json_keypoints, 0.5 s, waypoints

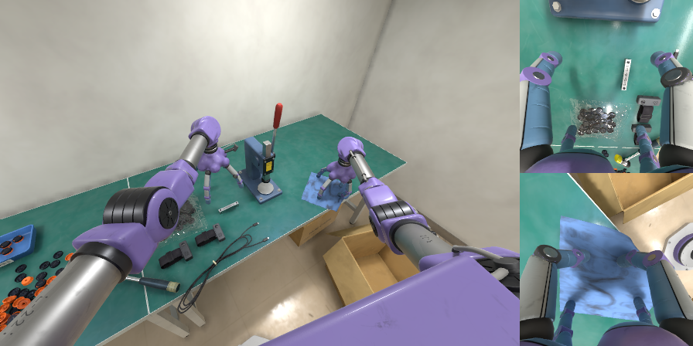R 616 -615 17, 0 -1 -100, -22 98 -1, 135, tips 0 -53 178, 39 1 177, -1 102 178, -115 0 177. L 736 -40 148, 0 0 -100, -49 -87 0, 195, tips 0 110 179, 110 0 179, 0 -110 179, -110 0 179. Camera 98 -26 784, 68 -23 -69, -32 -95 0
{"right": {"points": [615.9, -614.4, 137.0, 633.5, -690.8, 17.6, 599.4, -539.7, 16.4], "thumb": [0.0, -52.9, 178.1], "index": [39.3, 0.5, 177.3], "middle": [-0.9, 101.6, 178.0], "ring": [-114.8, 0.0, 176.6]}, "left": {"points": [735.7, -39.8, 267.8, 682.6, -133.6, 147.8, 788.8, 53.8, 147.8], "thumb": [0.0, 109.8, 178.8], "index": [109.9, 0.0, 178.8], "middle": [0.0, -109.9, 178.8], "ring": [-109.9, 0.0, 178.8]}}

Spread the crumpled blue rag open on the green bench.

{"right": {"points": [588.8, -619.9, 130.1, 605.5, -696.1, 10.4, 571.7, -544.8, 9.7], "thumb": [0.0, -54.3, 178.8], "index": [42.5, 0.1, 178.7], "middle": [0.0, 99.5, 178.7], "ring": [-114.7, 0.0, 176.6]}, "left": {"points": [735.9, -40.3, 267.5, 682.7, -134.0, 147.5, 789.0, 53.4, 147.5]}}
